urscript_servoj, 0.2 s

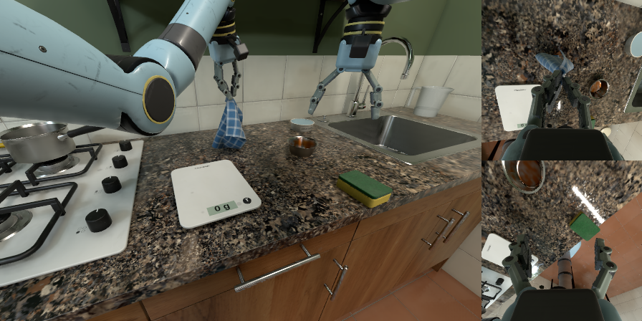R joints 87 -22 10 -1 -96 22, 642 6 170, 0 0 -100, 0 -100 0, 104. L joints 61 6 67 2 -109 45, 677 305 191, 30 4 -95, 73 -66 20, 3. Torso joints 494. Head 24 29. Camera 156 37 289, 80 36 -48, 41 -91 0
servoj([1.5248, -0.3828, 0.1738, -0.0257, -1.6800, 0.3805]) # right
rq_move(0) # right
servoj([1.0683, 0.1098, 1.1751, 0.0435, -1.9097, 0.7941]) # left
rq_move(249) # left
set_torso([0.494])
set_head([0.4223, 0.5006])

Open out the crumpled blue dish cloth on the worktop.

servoj([1.5219, -0.3828, 0.1790, -0.0265, -1.6824, 0.3801]) # right
servoj([1.0935, 0.1048, 1.1804, 0.0432, -1.9199, 0.5280]) # left
rq_move(243) # left
